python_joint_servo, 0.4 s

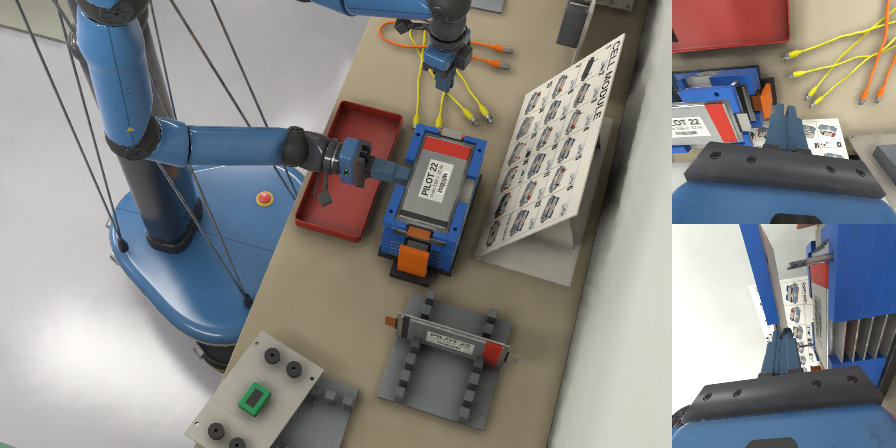R joints -31 -13 83 59 37 -144, 512 -93 142, 100 -1 1, 1 0 -100, 2. L joints -14 19 96 0 -113 -1, 536 100 198, 5 -1 -100, 27 96 0, 4. Torso joints 802. Base. Camera 704 -1035 1677, -16 46 -87, 95 31 -2
right.servo_j([-0.537, -0.221, 1.440, 1.034, 0.645, -2.508])
right.gripper.move(0.002)
left.servo_j([-0.250, 0.340, 1.681, -0.002, -1.969, -0.024])
left.gripper.move(0.004)
torso.move(0.802)
base.move(0.000, 0.000, 0.000)

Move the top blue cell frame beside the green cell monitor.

right.servo_j([-0.255, -0.292, 1.486, 0.678, 0.508, -2.194])
right.gripper.move(0.000)
left.servo_j([-0.249, 0.338, 1.684, -0.001, -1.969, -0.024])
left.gripper.move(0.007)
